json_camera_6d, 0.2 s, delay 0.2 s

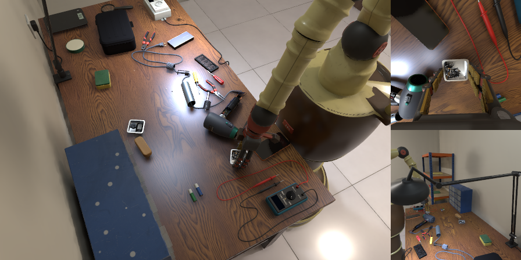R 171 102 1125, -16 55 82, -12 81 -57, 66. Camera 1020, 1 -57 -82
{"arm": {"position": [0.171, 0.102, 1.125], "rotation": [0.981, 0.186, 0.062, -0.119, 0.815, -0.567], "gripper": 0.066}}

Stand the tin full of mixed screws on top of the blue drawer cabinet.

{"arm": {"position": [0.155, 0.059, 1.052], "rotation": [0.982, 0.173, 0.075, -0.100, 0.816, -0.570], "gripper": 0.057}}
